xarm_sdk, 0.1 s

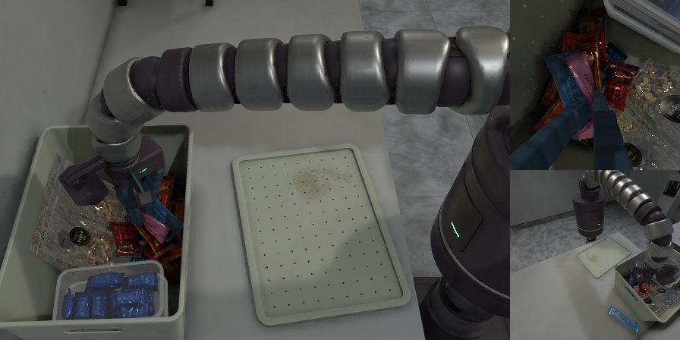R 751 -48 66, 3 0 -100, 75 67 2, 4. Camera 510 517 956, 0 -61 -79, -100 0 0
arm.set_servo_cartesian([751.4, -48.4, 66.3, 178.7, 1.1, 131.7])
arm.set_gripper_position(28)

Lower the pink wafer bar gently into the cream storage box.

arm.set_servo_cartesian([753.3, -47.4, 66.5, 178.7, 1.1, 131.7])
arm.set_gripper_position(292)
